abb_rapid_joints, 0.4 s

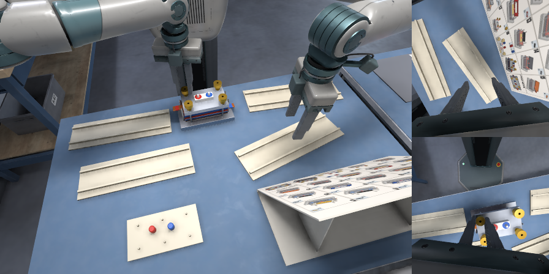R joints 99 11 -93 137 -85 83 132, 331 2 115, 0 0 -100, 13 99 0, 25. L joints 92 60 -86 123 -86 95 -26, 498 312 129, 0 0 -100, 100 2 0, 68. Torso joints 655. Base. Camera 861 98 603, -57 -4 -82, 0 100 -5
T_ROB_R: MoveAbsJ [98.9,11.4,-93.2,136.9,-85.2,82.7,132.2], vmax, fine, tool0;
T_ROB_R: g_MoveTo 25.2;
T_ROB_L: MoveAbsJ [92.2,60.0,-85.8,122.9,-86.0,94.5,-26.0], vmax, fine, tool0;
T_ROB_L: g_MoveTo 67.9;
Set_torso [655.3];
Set_base [0.0,0.0,0.0];

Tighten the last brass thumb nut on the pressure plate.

T_ROB_R: MoveAbsJ [99.4,11.4,-93.4,136.8,-84.8,82.2,140.0], vmax, fine, tool0;
T_ROB_R: g_MoveTo 40.5;
T_ROB_L: MoveAbsJ [92.1,60.0,-85.9,122.8,-86.1,94.4,-26.0], vmax, fine, tool0;
Set_torso [656.1];
